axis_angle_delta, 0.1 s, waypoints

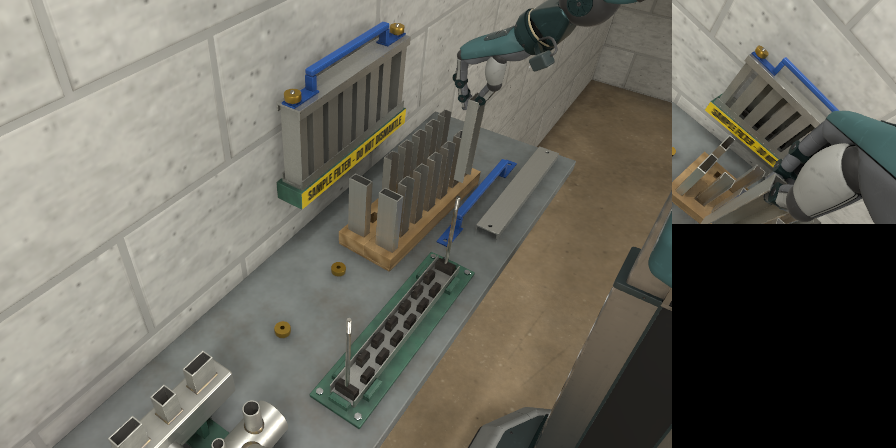R 48 -434 371, -2 -8 -100, -4 -100 8, 0, tips 15 40 124, 21 51 125, 5 52 125. Base. Camera 832 -129 844, -60 -44 -67, -59 81 0

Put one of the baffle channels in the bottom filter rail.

position: 0.0 0.0 0.0; rotation: 0.40 -0.59 0.70 0.1; thumb: 0.4 2.3 -1.0; index: -0.1 -1.5 -0.8; middle: 0.0 -0.8 -0.4
base: 0.5 0.0 0.2
